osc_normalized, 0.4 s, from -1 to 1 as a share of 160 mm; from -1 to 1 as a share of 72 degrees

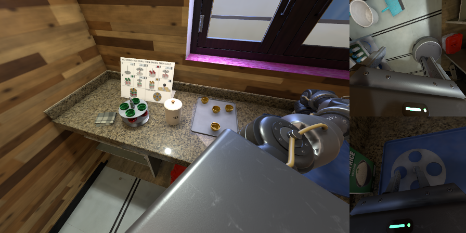R -157 -935 59, -63 -45 -64, -58 81 0, 40. L 337 458 242, 0 0 -100, 0 -100 0, 110. Base. Head -43 47. Camera 108 -55 601, 50 -47 -73, -68 -73 0

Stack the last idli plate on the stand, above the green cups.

[-0.156, 0.007, 0.002, 0.001, -0.006, -0.057, 0.27, 0.000, 0.000, 0.000, 0.000, 0.000, 0.000, -1.00, 0.000, 0.000, 0.000, 0.000, 0.000]
